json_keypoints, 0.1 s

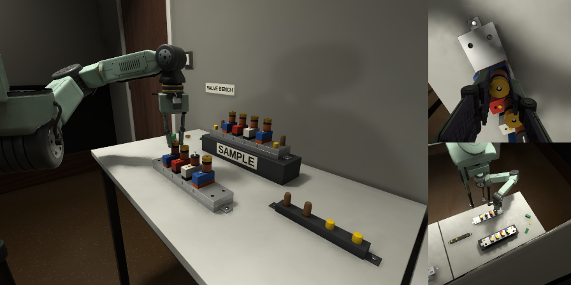R 584 20 966, 0 0 -100, 92 -39 0, 24. Base. Camera 249 -551 1175, 63 71 -32, 75 -66 1
{"arm": {"points": [583.8, 20.2, 1086.2, 563.5, 28.9, 966.2, 603.9, 11.8, 966.2]}, "base": [0.0, 0.0, 0.000]}

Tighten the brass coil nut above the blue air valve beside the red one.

{"arm": {"points": [583.7, 21.2, 1087.2, 574.0, 34.8, 967.2, 593.5, 7.9, 967.2]}, "base": [0.1, 0.0, 0.000]}
